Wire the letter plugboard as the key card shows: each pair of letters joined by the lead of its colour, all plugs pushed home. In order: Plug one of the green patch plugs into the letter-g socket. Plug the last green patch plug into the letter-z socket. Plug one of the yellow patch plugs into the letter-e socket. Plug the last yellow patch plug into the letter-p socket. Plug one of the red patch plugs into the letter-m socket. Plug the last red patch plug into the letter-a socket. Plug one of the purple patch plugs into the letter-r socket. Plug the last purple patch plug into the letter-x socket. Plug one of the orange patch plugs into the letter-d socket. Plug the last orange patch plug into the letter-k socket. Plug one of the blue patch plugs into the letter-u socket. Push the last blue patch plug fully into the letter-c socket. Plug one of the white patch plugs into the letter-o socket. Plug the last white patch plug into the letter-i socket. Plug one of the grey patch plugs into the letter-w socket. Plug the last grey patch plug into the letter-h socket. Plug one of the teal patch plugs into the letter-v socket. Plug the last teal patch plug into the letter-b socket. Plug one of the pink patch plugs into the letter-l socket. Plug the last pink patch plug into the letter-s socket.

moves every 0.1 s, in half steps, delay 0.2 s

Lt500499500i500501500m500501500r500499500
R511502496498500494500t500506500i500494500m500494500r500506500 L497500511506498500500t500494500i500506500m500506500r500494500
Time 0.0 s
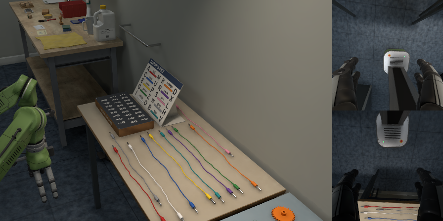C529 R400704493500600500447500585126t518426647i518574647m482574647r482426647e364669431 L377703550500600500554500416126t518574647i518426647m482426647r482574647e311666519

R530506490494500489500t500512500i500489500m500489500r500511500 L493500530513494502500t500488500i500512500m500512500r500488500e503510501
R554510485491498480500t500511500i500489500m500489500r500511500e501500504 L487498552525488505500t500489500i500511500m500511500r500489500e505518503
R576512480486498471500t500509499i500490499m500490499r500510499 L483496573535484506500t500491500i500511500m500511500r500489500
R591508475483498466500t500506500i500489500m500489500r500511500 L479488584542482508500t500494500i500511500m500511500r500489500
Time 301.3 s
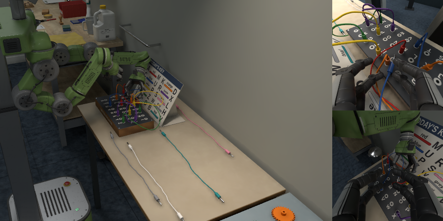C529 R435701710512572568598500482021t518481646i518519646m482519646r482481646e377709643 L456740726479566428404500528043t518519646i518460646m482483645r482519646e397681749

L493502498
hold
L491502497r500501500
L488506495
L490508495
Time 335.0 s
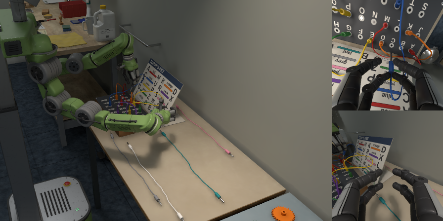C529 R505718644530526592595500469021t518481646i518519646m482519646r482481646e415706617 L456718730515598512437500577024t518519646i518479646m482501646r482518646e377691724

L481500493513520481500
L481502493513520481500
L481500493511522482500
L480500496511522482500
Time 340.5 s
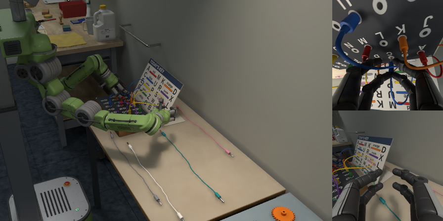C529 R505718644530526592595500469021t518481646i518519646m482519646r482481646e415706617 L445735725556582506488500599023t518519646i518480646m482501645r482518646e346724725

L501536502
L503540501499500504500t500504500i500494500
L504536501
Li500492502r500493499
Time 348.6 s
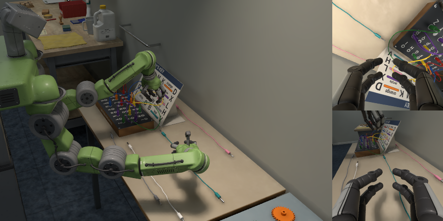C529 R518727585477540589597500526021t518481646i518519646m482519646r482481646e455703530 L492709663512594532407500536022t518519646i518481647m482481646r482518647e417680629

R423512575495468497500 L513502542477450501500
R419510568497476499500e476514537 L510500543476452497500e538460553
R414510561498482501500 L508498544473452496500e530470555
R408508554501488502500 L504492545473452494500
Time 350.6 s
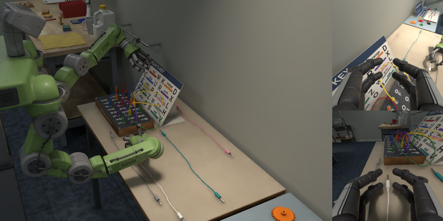C529 R464741618459538583590500544021t518481646i518519646m482519646r482481646e419720535 L471682713576550458452500412022t518519646i518481647m482481646r482518647e388671674

L430492531490502480500
L448502521494502487500
L466506513
L484506503
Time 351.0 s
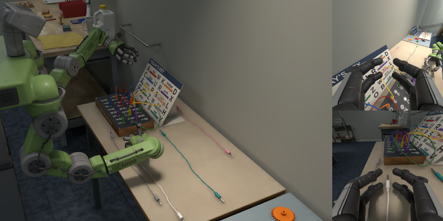C529 R464741618459538583590500544021t518481646i518519646m482519646r482481646e419720535 L457679721583534455453500412022t518519646i518481647m482481646r482518647e378672677

Le504550518
L499498496
hold
hold
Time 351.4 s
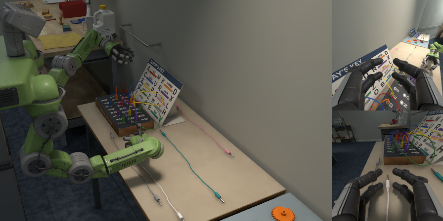C529 R464741618459538583590500544021t518481646i518519646m482519646r482481646e419720535 L454680722583533455452500412022t518519646i518481647m482481646r482518647e377672678

hold
R501500496
L500496494
R501500496
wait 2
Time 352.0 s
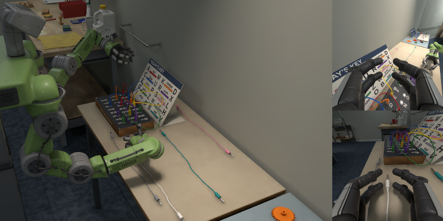C529 R464741618459538583590500544021t518481646i518519646m482519646r482481646e419720535 L454680722583533455452500412022t518519646i518481647m482481646r482518647e377672677

hold
R495512504500502500500
R492528507 L499498496
R490538509
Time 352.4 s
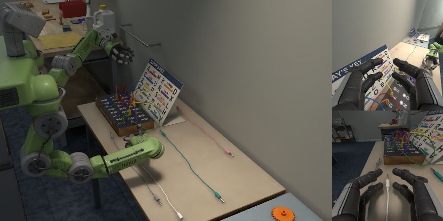C529 R464742618459538583590500544021t518481646i518519646m482519646r482481646e419720535 L454680722583533455452500412022t518519646i518481647m482481646r482518647e377672677

R492538509
R495534506
R497526503
R498516501
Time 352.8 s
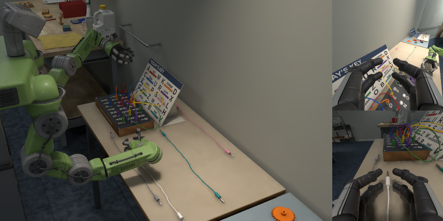C529 R463750620459538583590500544021t518481646i518519646m482519646r482481646e418723535 L454680722583533455452500412022t518519646i518481647m482481646r482518647e377672677

R497510499
R499504498
hold
hold
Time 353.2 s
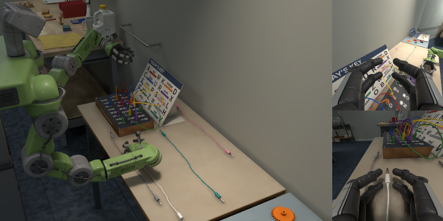C529 R462753621460537583590500544021t518481646i518519646m482519646r482481646e418723535 L454680721583533455452500412022t518519646i518481647m482481646r482518647e377672677

hold
Rt500505500i500496500m500495500r500505500
hold
Rt500505500i500496500m500495500
Rt500505500i500496500m500495500r500506500
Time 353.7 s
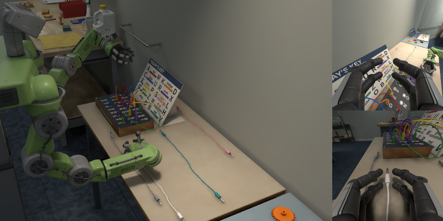C529 R462753621460537583590500544014t518486646i518516646m482515647r482482647e418723535 L454680721583533455452500412022t518519646i518481647m482481646r482518647e377672677

Rt500505500i500496500m500495500
Rt500505500i500496500m500495500r500507499
Rt500505500i500495500m500495500r500508499
Rt500505500i500495500m500495500
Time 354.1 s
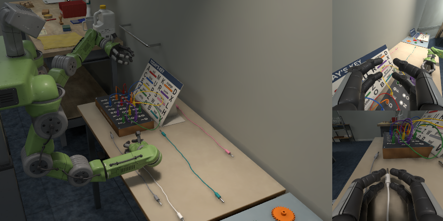C529 R462752621459537583590500544003t518492647i518511646m482510647r482485648e418723535 L454680721583533455452500412022t518519646i518481647m482481646r482518647e377672677

Ri500495500m500495500r500507499
Ri500495500m500499500r500503499
Rt500503498i500495497m500494497r500509496
Rt500509495i500488493m500487493r500516493
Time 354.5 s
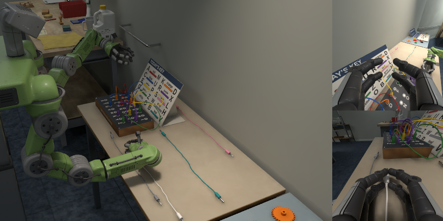C529 R462752621459537583590500544000t518495647i518508647m482507647r482486648e418723535 L454680721583533455452500412022t518519646i518481647m482481646r482518647e377672677

Rt500514492i500481489m500480489r500524488
Rt500514492i500480489m500479488r500525488
Rt500514493
Rm500480489
hold
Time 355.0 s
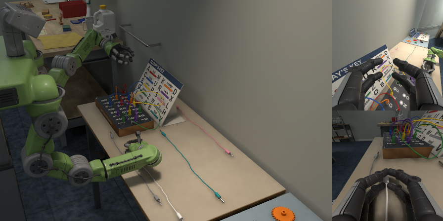C529 R462753621459537583590500544000t518496646i518507646m482505646r482488647e418723535 L454680721583533455452500412022t518519646i518481647m482481646r482518647e377672677

R499496498
R499486498497496497500
R497464503492492494500
R492440507485488492500
R481422514477486488500
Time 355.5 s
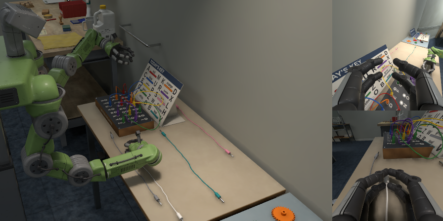C529 R462751621458540582589500545000t518496646i518507646m482506646r482489647e419722536 L454680722583533455452500412022t518519646i518481647m482481646r482518647e377672677

R471408526471484482500
R461408542466482477500
R453418557460482473500
R452432566459480471500
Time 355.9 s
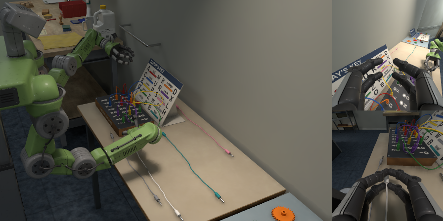C529 R458734625456558568584500554000t518496646i518507646m482506646r482489647e423712542 L454680721583533455452500412022t518519646i518481647m482481646r482518647e377672677

R453444571463478470500
R458456574465476469500
R462462577469472468500
R467468575473468467500
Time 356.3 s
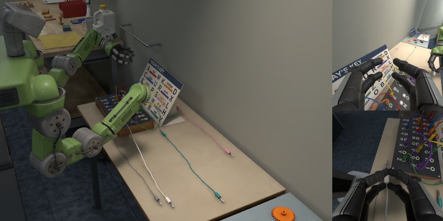C529 R447721642464586537573501569000t518496646i518507646m482506646r482489647e426696561 L454680722583533455452500412022t518519646i518481647m482481646r482518647e377672677

R473474574476466466500
R479478572479464467500
R484482568483460468500
R489486564488458468500
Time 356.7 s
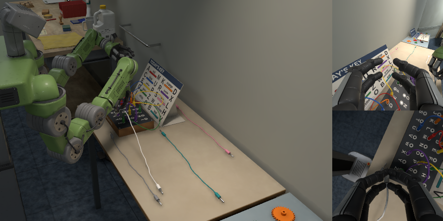C529 R442716656478597514556501583000t518496646i518507646m482506646r482489647e425680584 L454680722583533455453500412022t518519646i518481647m482481646r482518647e377672677

R495490563490456470500m500479489r500523489
R498492559493456471500
R503494556497454471500
R506498553502454472500
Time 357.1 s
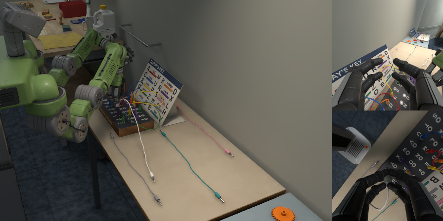C529 R441713672501600498523502597000t518496646i518507646m482506646r482489647e421671601 L454680722583533455453500412022t518519646i518481647m482481646r482518647e377672677

R512502551504452472500
R515506548504450473500
R518510545505450475500
R521518540508454479500
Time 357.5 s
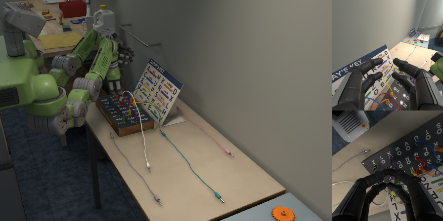C529 R443712683519598500493501600000t518496646i518507646m482506646r482489647e416670609 L454680722583533455452500412022t518519646i518481647m482481646r482518647e377672677

R520526531509458482500
R517532520508468485500
R511534509507480489500
R507528502505488494500
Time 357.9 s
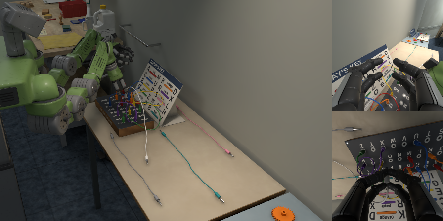C529 R447715691531594512462501592000t518496646i518507646m482506647r482490647e415676609 L454680722583533455452500412022t518519646i518481647m482481646r482518647e377672677

hold
hold
hold
hold
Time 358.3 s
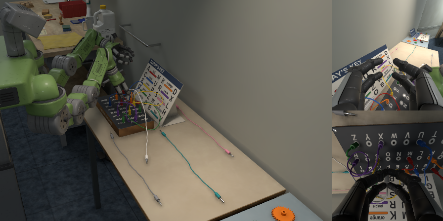C529 R448720693533593517455500589000t518496646i518507646m482506647r482489647e415680608 L454680722583533455452500412022t518519646i518481647m482481646r482518647e377672677

hold
hold
R499498492
hold
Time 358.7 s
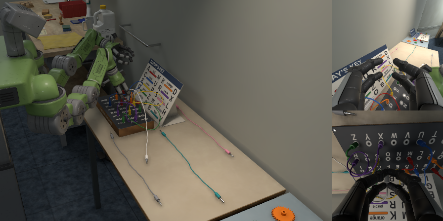C529 R448720693533593517455500589000t518496646i518507646m482506647r482489647e415680608 L454680722583533455452500412022t518519646i518481647m482481646r482518647e377672677

hold
R499498496
hold
Rt500493500i500505500m500487493r500514494
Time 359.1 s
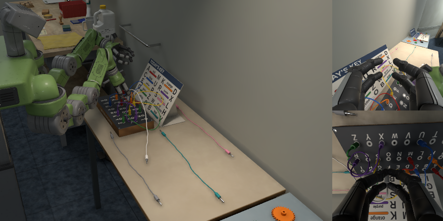C529 R448720692533593517455500589000t518496646i518507646m482506647r482489647e415681608 L454680722583533455452500412022t518519646i518481647m482481646r482518647e377672677

hold
Rt500493501i500505501
Rt500494501i500505501
Ri500504501m500486494
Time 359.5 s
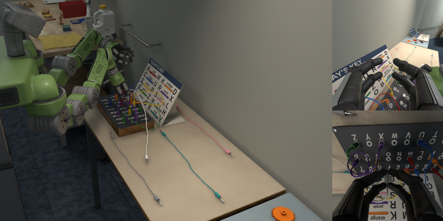C529 R448720693533593517455500589005t518490646i518511646m482506646r482489647e415681608 L454680722583533455452500412022t518519646i518481647m482481646r482518647e377672677

Rm500489495r500511495
hold
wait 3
R494512495503500495500
R490524495505500490500
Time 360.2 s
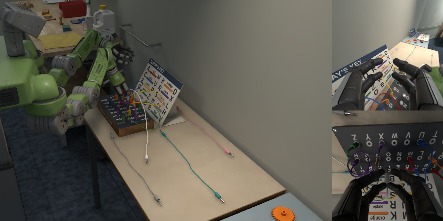C529 R448720693533593517455500589012t518486647i518514647m482507647r482489647e415681608 L454680722583533455452500412022t518519646i518481647m482481646r482518647e377672677

R488528495505500490500
R489524497505500490500
R489526497505500488500
R488524495505500490500
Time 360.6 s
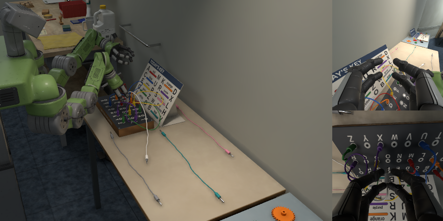C529 R447725693539590519455500589012t518486647i518514647m482507647r482489647e412689606 L454680722583533455452500412022t518519646i518481647m482481646r482518647e377672677

R492520496505500494500
R497516497
R499514496
R499512496
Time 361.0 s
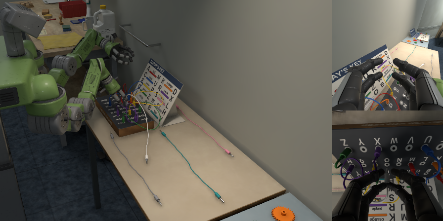C529 R445730693544587522455500589012t518486646i518514647m482507647r482489647e409694604 L454680722583533455452500412022t518519646i518481647m482481646r482518647e377672677

R499512496
R498512494
hold
R499500496
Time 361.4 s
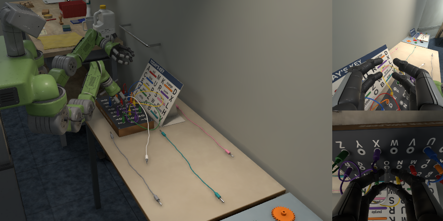C529 R445733693544587522455500589012t518486646i518514647m482507647r482489647e409695603 L454680722583533455452500412022t518519646i518481647m482481646r482518647e377672677

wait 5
R499496496
hold
hold
hold
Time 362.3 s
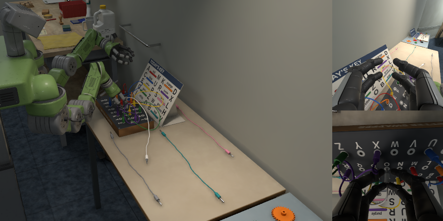C529 R445733693544587522455500589012t518486646i518514647m482507647r482489647e409695603 L454680722583533455452500412022t518519646i518481647m482481646r482518647e377672677

R499510496
R499524496
R499530498
R501534497
R503536497
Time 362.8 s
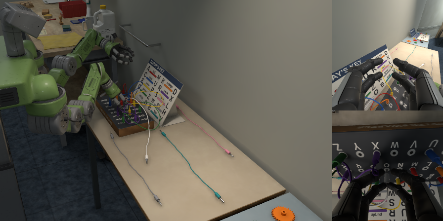C529 R445736693544587522455500590012t518486646i518514647m482506646r482489646e409696603 L454679721583533455452500412022t518519646i518481647m482481646r482518647e377672677

R503542497
R503534497t500499500
R503524497
Rm500494498r500508498
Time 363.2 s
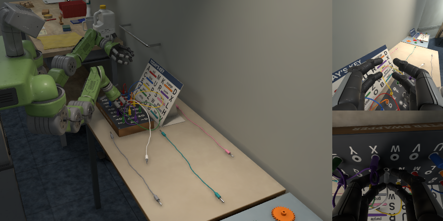C529 R446740693545586523456500590012t518486646i518514647m482506646r482488646e409696603 L453679721583533455452500412022t518519646i518481647m482481646r482518647e377672677

R503522495
R500508494
R498494492
R498492494
